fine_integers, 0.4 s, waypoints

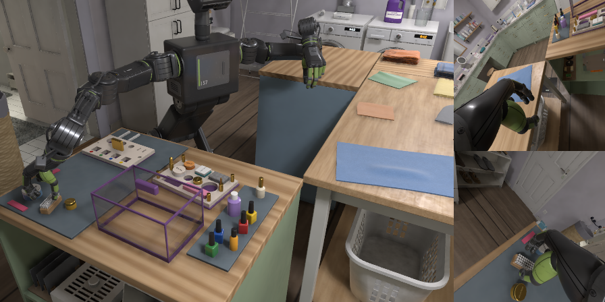R 373 -755 64, 0 0 -100, -70 -71 0, 42, tips 15 18 124, 24 75 125, 6 75 126, -10 40 66, -21 39 60. L 400 249 204, 1 0 -100, -91 42 -1, 32, tips 15 -23 124, 24 -70 125, 7 -70 125, -10 -41 66, -21 -39 60. Base. Camera 1352 -825 698, -70 50 -50, 58 82 1
37263,-75451,6398,29064,-11848,-3,4165,1490,1838,12448,2386,7480,12538,623,7525,12585,-956,4008,6577,-2148,3898,5985,40021,24879,20360,-16855,26447,-64,3214,1531,-2326,12385,2405,-7038,12518,657,-7041,12517,-1037,-4064,6631,-2148,-3872,6001,0,0,0

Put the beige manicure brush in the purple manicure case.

37140,-75578,2709,29026,-11970,-9,4143,1500,1816,12449,2381,7400,12534,620,7531,12582,-955,4008,6588,-2135,3922,5909,39997,24867,20373,-16860,26453,-88,3219,1544,-2318,12384,2402,-6981,12515,653,-6963,12518,-1038,-4067,6587,-2131,-3867,6002,-4,-2,0
